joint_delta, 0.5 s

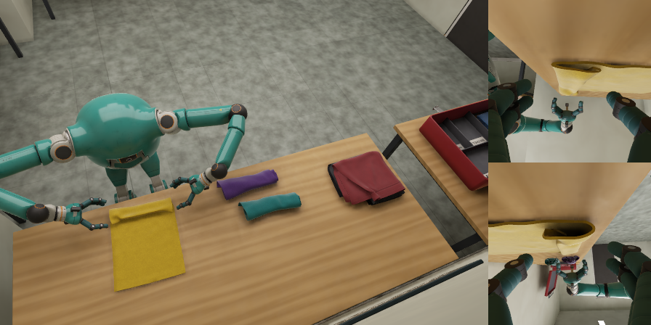R joints 62 104 -28 130 146 -42 -152, 408 -143 862, 5 83 -56, -100 6 0, 92, tips 0 -55 146, 12 54 147, -12 54 147. L joints 92 104 -62 120 153 -53 -166, 427 171 861, -6 -83 -56, 100 -7 0, 92, tips 0 55 145, 12 -54 146, -12 -54 146. Torso joints 284. Base. Camera 1097 113 2130, -48 27 -83, 37 92 8

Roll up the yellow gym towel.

R525468487511439507558502t500499500i500501500m500501500 L501479501501478513511502t500501500i500499500m500499500
